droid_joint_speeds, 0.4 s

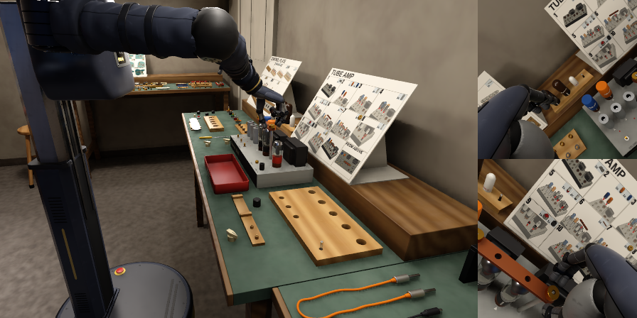R joints 87 18 -105 99 40 -64 84, 564 32 181, 10 2 -100, 96 25 10, 30, tips 15 24 124, 24 70 126, 6 70 126, -10 40 66, -21 39 59. L joints 33 74 -18 129 63 -84 43, 458 329 314, 0 0 -100, -100 0 0, 96, tips 15 12 123, 21 -106 124, 4 -106 125, -13 -107 122, -28 -104 102. Torso joints 790. Base. Camera 401 -915 450, 6 92 -38, 100 -6 0

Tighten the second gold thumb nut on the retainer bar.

[0.25, 0.19, -0.31, -0.20, 0.98, 1.28, -1.78, 0.68, 0.000, 0.000, 0.000, 0.000, 0.000, 0.000, 0.000, 0.000, 0.000, 0.000, 0.000, 0.000, 0.000, 0.000, 0.000, 0.00, 0.00, 0.00, 0.00, 0.00, 0.00, 0.00, 0.00, 0.000, 0.000, 0.000, 0.000, 0.000, 0.000, 0.000, 0.000, 0.000, 0.000, 0.000, 0.000, 0.000, 0.000, 0.000, -0.001, 0.000, 0.000, 0.000]
